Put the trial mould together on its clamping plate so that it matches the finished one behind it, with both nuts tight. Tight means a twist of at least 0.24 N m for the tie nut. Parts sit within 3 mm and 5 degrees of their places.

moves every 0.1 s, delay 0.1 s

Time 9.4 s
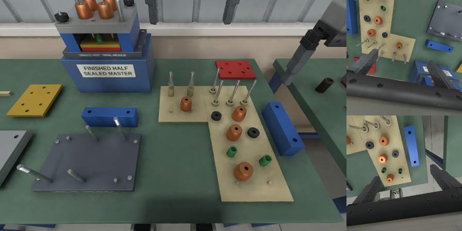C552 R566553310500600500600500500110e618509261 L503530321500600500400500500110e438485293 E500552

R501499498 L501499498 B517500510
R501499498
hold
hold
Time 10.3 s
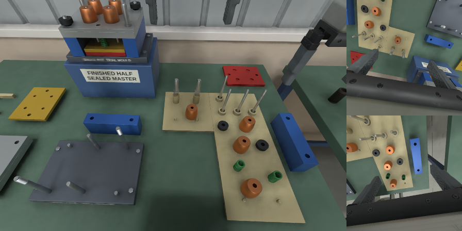C552 R566553310500600500600500500110e618509261 L503529321500600500400500500110e438485293 E500552

R500505528504501500460
R500512545506501500460
R501520557509501500475
R501525564510501500500e483500528
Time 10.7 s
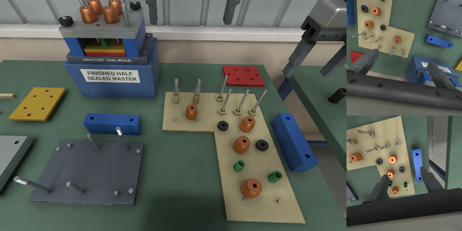C552 R566556325500600507600500499045e614509270 L503529321500600500400500500110e438485293 E500552

R501527566510502500500
R501527566511502499500
R501528565511501499500
R501529565511501500500
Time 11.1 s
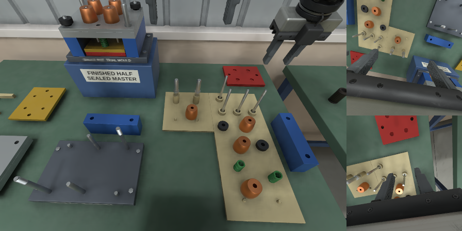C552 R567568353501598521600500497045e604512283 L503529321500600500400500500110e438485293 E500552

R500530564511501500500
R500531564511501500500
R500533561510502500500
R501535546508501499500
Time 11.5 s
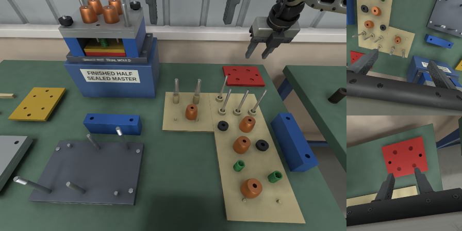C552 R567582381501594535600500495045e589522297 L503529321500600500400500500110e438485293 E500552

R501534529505501499500
R501525514
R500516505502500500500
R500507501
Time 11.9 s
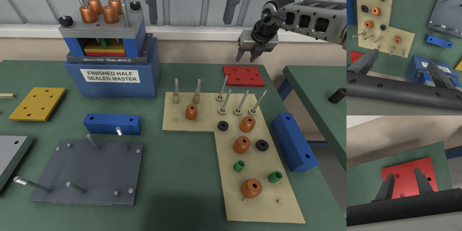C552 R567595392502592540600500494045e582530301 L503529321500600500400500500110e438485293 E500552

hold
hold
R502509500500499500500
R503517500500498500500
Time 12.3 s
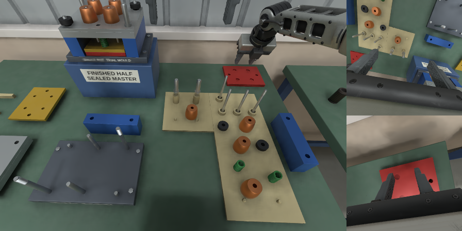C552 R567596392502591541600500494045e582531301 L503529321500600500400500500110e438485293 E500552

R502518500
R500514500
R500511500
R498508500
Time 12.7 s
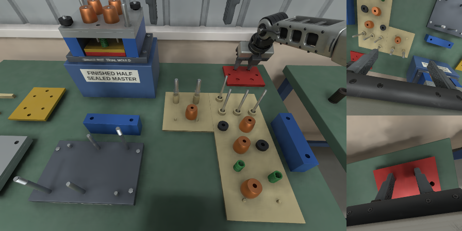C552 R568603392502591541600500496045e581535301 L503529321500600500400500500110e438485293 E500552

R489505496500499500500
R478502493e500492500
R470502490
R466502489
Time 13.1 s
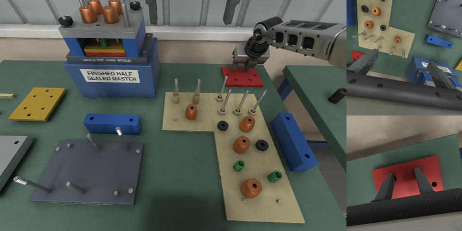C552 R562605390502591541600500497046e581533302 L503529321500600500400500500110e437485293 E500552

R465502488
R467502488
R466502489
R469502489
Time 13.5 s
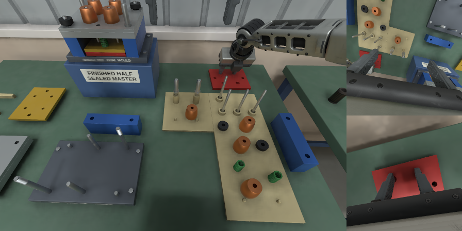C552 R548605386501591541600500497045e578531303 L503529321500600500400500500110e438485293 E500552

R468502489
R469502489
R474502491
R481502493
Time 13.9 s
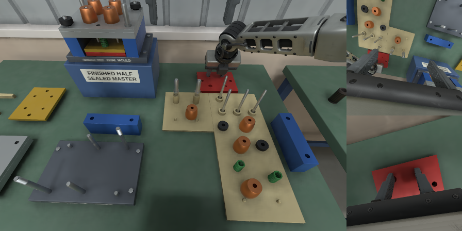C552 R535604381501591541600500497045e574529304 L503529321500600500400500500110e438485293 E500552

R488502495499500501497
hold
hold
hold
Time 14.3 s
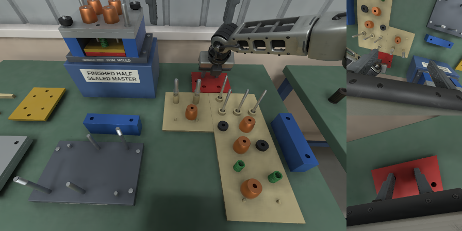C552 R532604381502591542600500497043e573529304 L503529321500600500400500500110e437485293 E500552

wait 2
R497491497 L500501503499491501500
R499481495498500502497 L501504507498481502460
R513474490495497510500 L502509510497470503460
R530477484490494518500 L503515513496461503460
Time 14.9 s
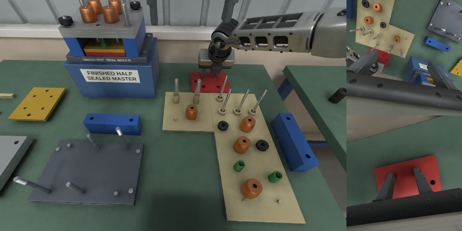C552 R532599379499592540600503498040e579526302 L504531323498600498402498480083e441486294 E500552

R535487483489493521500 L505518515495457503470
R530495484490493519500 L505519515495457502500e514508504
R520501489493495512500 L505521516494457501500e512509505
R510504495497497506500 L506521517494456500500
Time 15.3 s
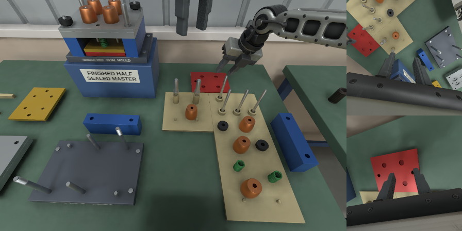C552 R546594372470592525595530505040e593530295 L505538329499599488434490426040e447490296 E500552

R503504498 L506522517494456499500
R501502500499500501500 L506523517495456498500
L507523519495456497500
R500500500 L507523520496456496500
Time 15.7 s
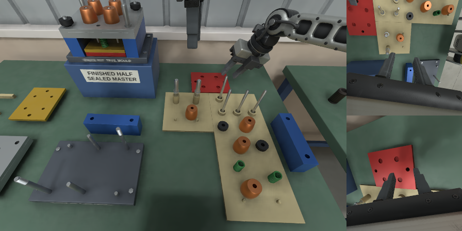C552 R547595372466591522594534506040e594531294 L508549337511598482494483402040e448497299 E500552

L508525521496456496500e495508503
L508526522497457495500
L508527524498457495500
L507529526499456494500
